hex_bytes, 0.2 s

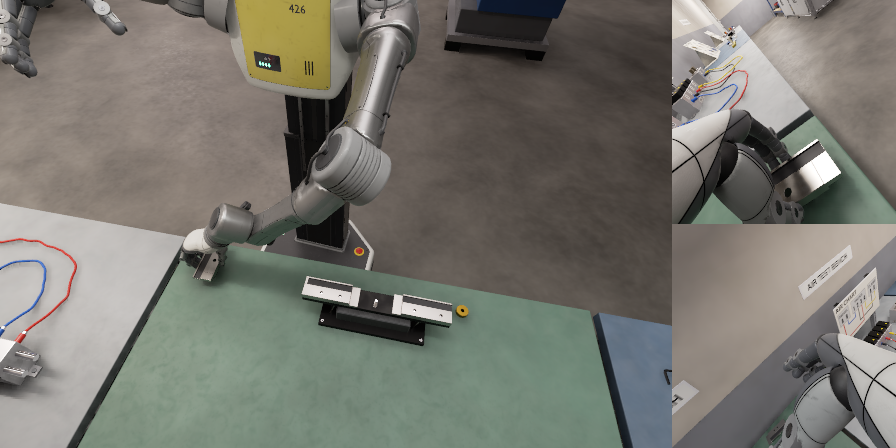R -327 217 455, 44 53 -73, -89 17 -42, 104, tips 9 -10 133, 25 112 135, 7 113 135, -11 113 131. L -324 840 539, 0 100 0, 98 0 -20, 44, tips 13 -20 134, 24 -79 136, 6 -80 135, -11 -80 131. Camera 1727, 1 79 62, 100 -2 0

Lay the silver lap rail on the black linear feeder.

800800800800800800000800800800800800800800800800800800800804800799800800800B8B7F284482E8057D781A8007F08077FE7F2802
